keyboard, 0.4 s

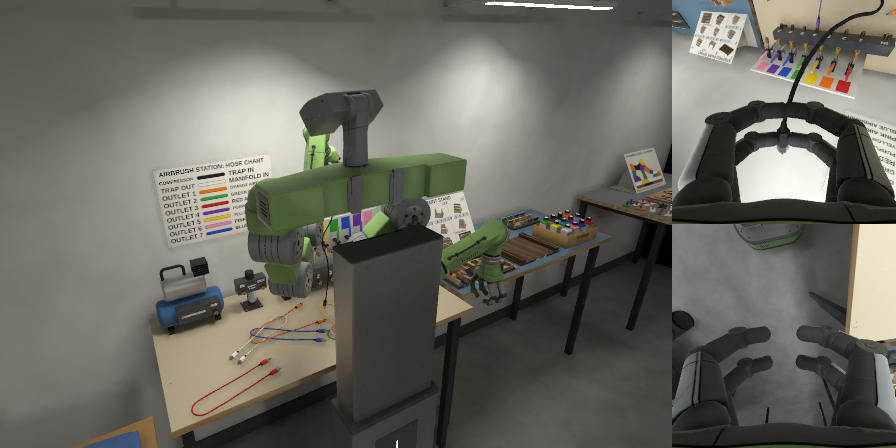R 496 789 1169, 0 100 0, -34 0 94, 25, tips 18 -20 131, 18 21 131, -18 20 131, -18 -21 131. L -31 403 1426, 15 74 66, -84 45 -31, 0, tips 19 6 130, 18 -4 130, -18 -13 130, -18 12 129. Base. Camera 982, -1 39 92, 100 3 0

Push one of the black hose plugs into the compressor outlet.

-
